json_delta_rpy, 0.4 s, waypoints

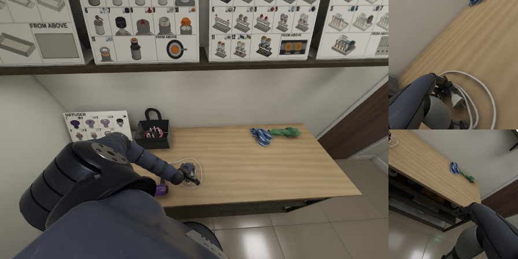R 313 -482 282, 0 0 -100, 87 50 0, 96, tips 15 -12 123, 21 106 124, 4 106 125, -13 107 122, -28 104 102. L 365 270 15, 2 -6 -100, -96 -29 0, 66, tips 17 -7 124, 21 -88 125, 3 -88 125, -12 -87 122, -27 -88 110. Base. Head 37 49. Camera 112 47 846, 53 40 -75, 61 -80 0

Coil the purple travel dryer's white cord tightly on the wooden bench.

{"right": {"position": {"x": 0.2, "y": 0.3, "z": 0.1}, "thumb": {"thumb_x": 0.0, "thumb_y": 0.1, "thumb_z": 0.0}}, "left": {"position": {"x": 1.9, "y": 7.1, "z": -1.7}, "rotation": {"roll": 0.1, "pitch": 0.1, "yaw": -18.2}, "grip": 0.65, "thumb": {"thumb_x": -2.0, "thumb_y": -4.6, "thumb_z": 0.8}, "index": {"index_x": 0.1, "index_y": 3.2, "index_z": 0.0}, "middle": {"middle_x": 0.4, "middle_y": 1.2, "middle_z": 0.5}, "ring": {"ring_x": 0.0, "ring_y": 4.0, "ring_z": 0.0}, "little": {"little_x": -0.1, "little_y": 2.7, "little_z": -0.1}}}
